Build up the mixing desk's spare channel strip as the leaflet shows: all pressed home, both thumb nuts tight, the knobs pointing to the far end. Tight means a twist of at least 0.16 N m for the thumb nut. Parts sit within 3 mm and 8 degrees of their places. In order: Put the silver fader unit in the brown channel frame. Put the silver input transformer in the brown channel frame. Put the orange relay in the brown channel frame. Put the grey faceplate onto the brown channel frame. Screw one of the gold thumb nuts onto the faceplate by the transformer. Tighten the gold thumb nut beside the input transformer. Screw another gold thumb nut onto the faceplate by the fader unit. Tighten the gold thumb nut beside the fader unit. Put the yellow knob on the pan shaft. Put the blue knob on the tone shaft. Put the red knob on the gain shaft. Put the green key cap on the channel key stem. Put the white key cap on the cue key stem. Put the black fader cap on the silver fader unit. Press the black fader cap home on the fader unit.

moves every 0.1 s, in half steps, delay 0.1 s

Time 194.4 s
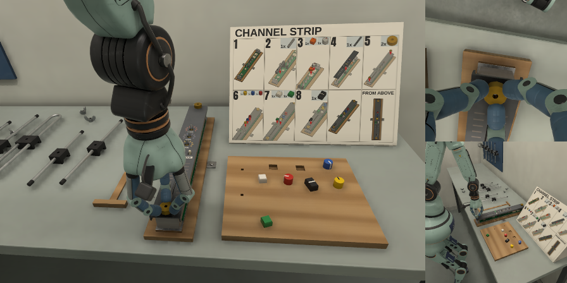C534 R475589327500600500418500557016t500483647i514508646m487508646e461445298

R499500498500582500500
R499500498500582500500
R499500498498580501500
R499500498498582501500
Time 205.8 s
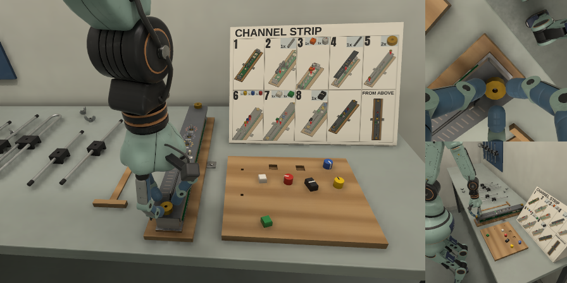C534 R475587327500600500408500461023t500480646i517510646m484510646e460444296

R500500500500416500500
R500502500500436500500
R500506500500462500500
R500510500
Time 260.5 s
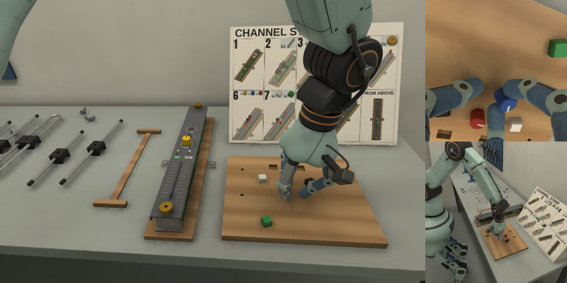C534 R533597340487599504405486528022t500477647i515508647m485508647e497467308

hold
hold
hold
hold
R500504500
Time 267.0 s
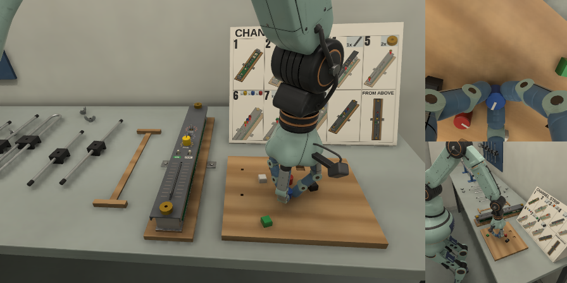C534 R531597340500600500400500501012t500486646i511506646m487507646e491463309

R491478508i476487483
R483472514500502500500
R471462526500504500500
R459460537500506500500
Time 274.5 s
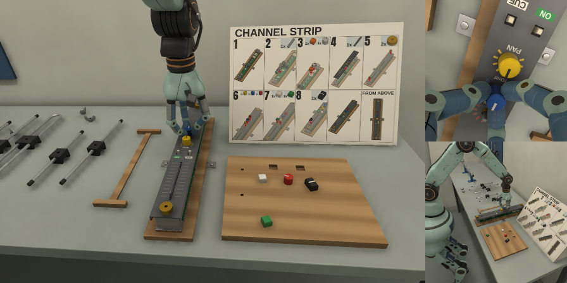C534 R481588386500600500404500526014t500485646i512507646m487508646e464465326

R499500503500508500500
R499500503500516500500m498501500
R500500500500520500500i502501500
R499500498500520500500t500498500i503501500m499501500
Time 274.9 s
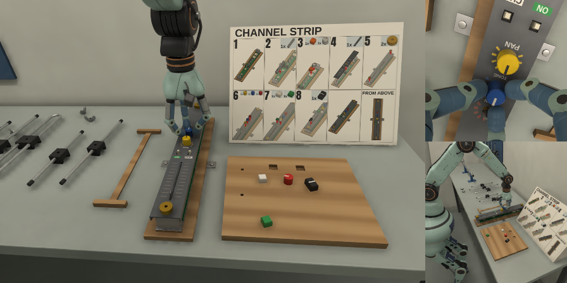C534 R481588387500600500405500532022t500482646i515510646m483510646e464465327

hold
R500500500500504500500m499500500
Rt500499500m499500500
Ri501500500
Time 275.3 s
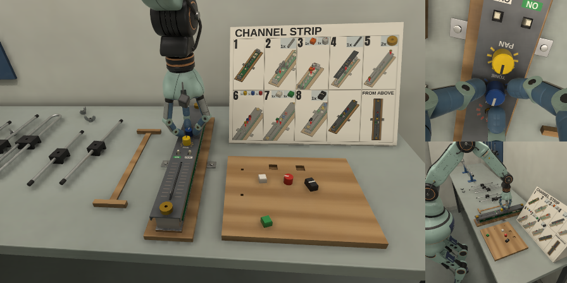C534 R481588386500600500409500541025t500480646i518511646m482511646e464465327

Rt500503501i497497500m504498500
hold
Rt500504500m504498500
Rt500505500i496498500m504497500
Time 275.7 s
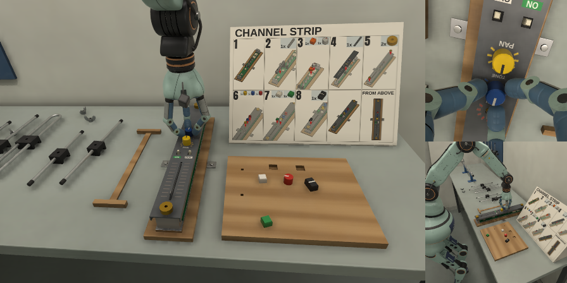C534 R481588386500600500409500541019t500482647i515508646m485509647e464465327

Rt500501500i496498500m504497500
Ri500501500m504497500
R501502502t500503499i498499499m501499499
Rt500507497i494497497m505497497
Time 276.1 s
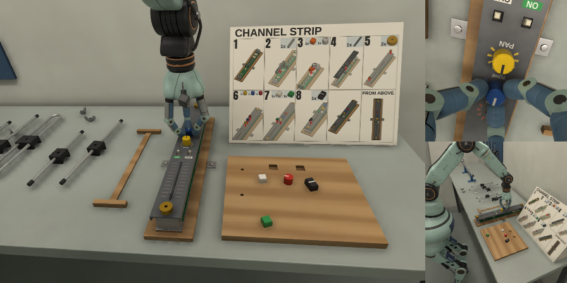C534 R481588386500600500409500541016t500483647i515508647m487507647e464465327

Rt500508497i492495496m506497496
R500500500
hold
Rm506496497
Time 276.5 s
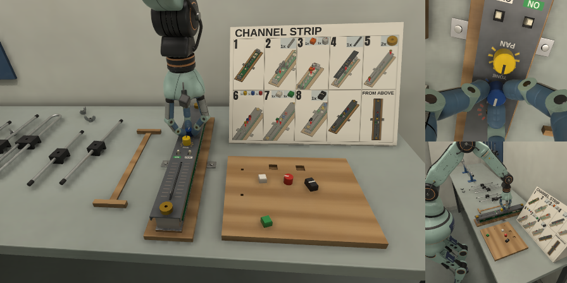C534 R481588386500600500409500541014t500484647i514508646m488507646e464465327

hold
Ri492495496
Ri492494496
Rt500507497m507496497
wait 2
R500498500t500513494i485491491m514492492
R500494500500498500500t500520489i476486483m522487484
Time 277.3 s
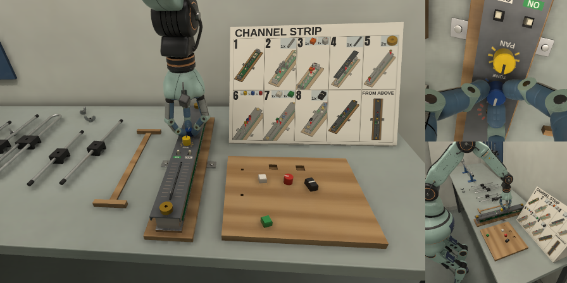C534 R481588386500600500409500541014t500484647i514508646m488507646e464465327

R500492500t500524486i472483479m526484480
R498492501500496500500i472483479m526484480
R498494501t500524485i471482478m526484479
R500494500500498500500
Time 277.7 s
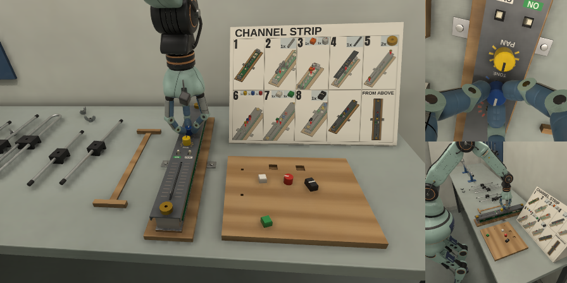C534 R481587387500600500408500539012t500485646i513507646m490506645e464464326

R500494500500498500500t500525485m527484479
R500494500500496500500i471482477
hold
hold
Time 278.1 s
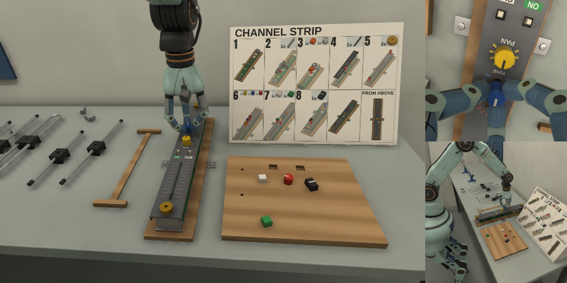C534 R481586387500600500407500537012t500486646i513507646m490506645e464464325

hold
R500502500500504500500
R502504499500508500500
R502504499
R499506498500502500500
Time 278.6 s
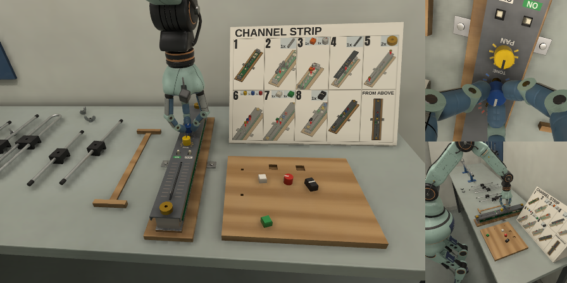C534 R481586386500600500408500540012t500486646i513507646m490506645e464464326

R499506498
R502506499
R502506499
R502506499
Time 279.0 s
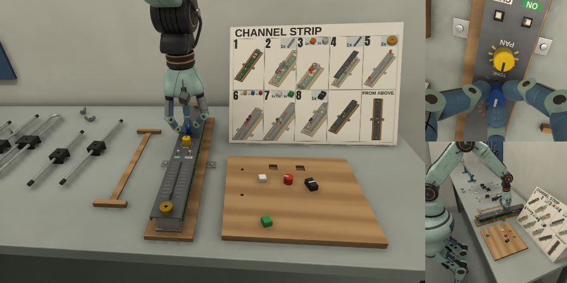C534 R481587386500600500408500540012t500486646i513508646m490506645e464464326

hold
hold
R500500500
hold
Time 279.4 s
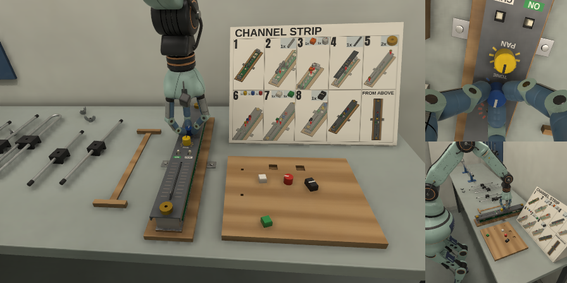C534 R481588386500600500408500540011t500486646i513508646m490507645e464464326

hold
R500502500
R500504500t501524485i472480477m526484480
R500504500
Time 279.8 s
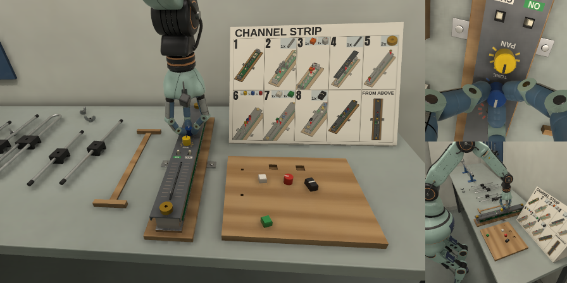C534 R481588386500600500408500540011t500486646i513508646m490507645e465465327

R500504500
R500506500
hold
R499504498
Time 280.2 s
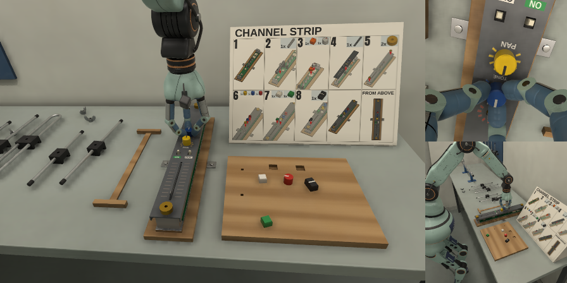C534 R481589386500600500408500540011t500486646i513507646m491507645e465465327

R499504498
R499506498
R499506498
Rt501524485m524483480
hold
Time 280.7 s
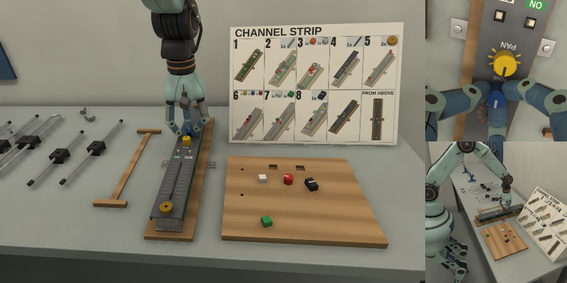C534 R481589386500600500408500540011t500486646i513507646m490507645e465465327

hold
R499502498
R499500498
R499496498
R501494497
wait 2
R501496497500496500500t501513494i484490491m513491492
R499496498500492500500t500501500i499500500m501500500
R499494498500490500500t500498500i502501500m499501500
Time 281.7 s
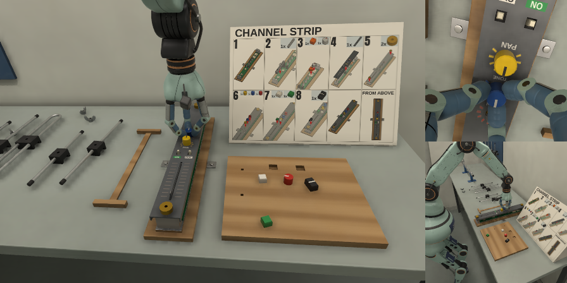C534 R481589386500600500408500538012t500485646i513508646m490507646e465465327

R500494500500488500500t500496499i504501499m497502499
R502494499500490500500t500496499i503501499
R500494500500494500500
R500492500500496500500t500499500
